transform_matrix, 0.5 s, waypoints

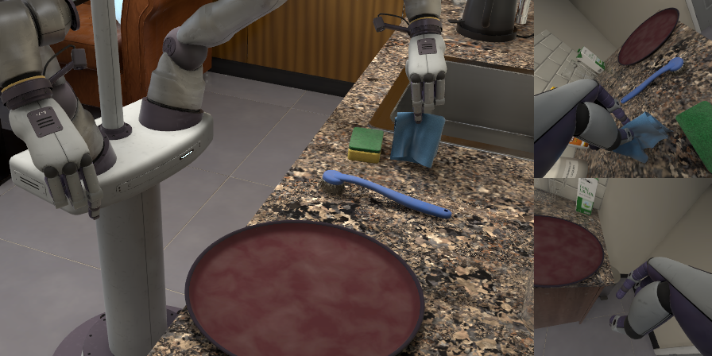R 480 -516 162, 3 13 -99, 93 -36 -2, 11, tips 16 28 137, 25 74 138, 6 36 98, -11 31 88. L 684 158 115, 17 2 -99, -50 86 -7, 0, tips 18 -41 137, 23 -58 138, 6 -35 94, -11 -31 87. Camera 1149 -1034 694, -49 71 -51, 81 59 4
right matrix: 0.361 0.932 0.028 0.480 0.924 -0.361 0.129 -0.516 0.130 -0.021 -0.991 0.162; gripper: 0.011; thumb: 0.016 0.028 0.137; index: 0.025 0.074 0.138; middle: 0.006 0.036 0.098; ring: -0.011 0.031 0.088
left matrix: -0.846 -0.505 0.170 0.684 -0.510 0.860 0.017 0.158 -0.155 -0.072 -0.985 0.115; gripper: 0.000; thumb: 0.018 -0.041 0.137; index: 0.023 -0.058 0.138; middle: 0.006 -0.035 0.094; ring: -0.011 -0.031 0.087

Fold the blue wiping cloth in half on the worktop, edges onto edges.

right index: 0.024 0.075 0.138; middle: 0.005 0.036 0.098
left matrix: -0.846 -0.505 0.171 0.685 -0.515 0.857 -0.021 0.154 -0.136 -0.106 -0.985 0.115; thumb: 0.017 -0.043 0.137; index: 0.023 -0.056 0.138; middle: 0.005 -0.035 0.096
